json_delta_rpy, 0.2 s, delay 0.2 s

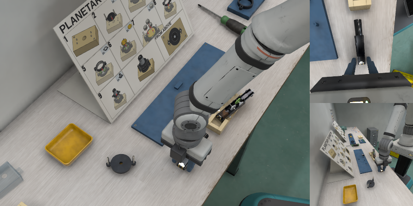R 506 30 15, -1 0 -100, -90 44 1, 32. Base. Camera 529 542 955, 6 -58 -81, -99 -15 3

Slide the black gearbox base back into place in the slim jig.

{"arm": {"position": {"x": -0.8, "y": -0.4, "z": 1.0}, "grip": 0.33}}
